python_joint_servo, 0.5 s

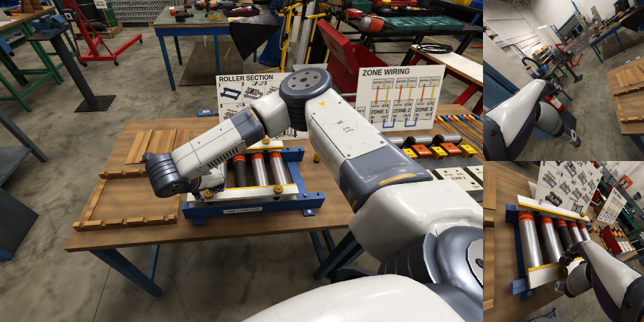R joints 90 20 -111 106 67 -103 152, 491 -111 134, 0 0 -100, 44 -90 0, 39, tips 15 20 124, 23 73 125, 6 74 125, -10 40 64, -21 39 57. L joints 105 98 -65 129 80 -69 35, 441 396 484, 42 0 -91, -91 0 -42, 96, tips 15 12 123, 21 -106 124, 4 -106 125, -13 -107 122, -28 -104 102. Torso joints 793. Base. Camera 122 -36 655, 61 -31 -72, -45 -89 0
right.servo_j([1.577, 0.348, -1.929, 1.853, 1.167, -1.800, 2.656])
right.gripper.move(0.039)
right.move_thumb(0.015, 0.020, 0.124)
right.move_index(0.023, 0.073, 0.125)
right.move_middle(0.006, 0.074, 0.125)
right.move_ring(-0.010, 0.040, 0.064)
right.move_little(-0.021, 0.039, 0.057)
left.servo_j([1.828, 1.705, -1.136, 2.255, 1.400, -1.210, 0.604])
left.gripper.move(0.096)
left.move_thumb(0.015, 0.012, 0.123)
left.move_index(0.021, -0.106, 0.124)
left.move_middle(0.004, -0.106, 0.125)
left.move_ring(-0.013, -0.107, 0.122)
left.move_little(-0.028, -0.104, 0.102)
torso.move(0.793)
base.move(0.000, 0.000, 0.000)

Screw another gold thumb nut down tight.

right.servo_j([1.717, 0.555, -2.113, 2.129, 0.774, -1.331, 2.019])
right.move_thumb(0.015, 0.019, 0.124)
right.move_index(0.024, 0.074, 0.125)
right.move_ring(-0.010, 0.040, 0.066)
right.move_little(-0.021, 0.039, 0.060)
left.servo_j([1.833, 1.698, -1.130, 2.249, 1.405, -1.220, 0.602])
torso.move(0.790)
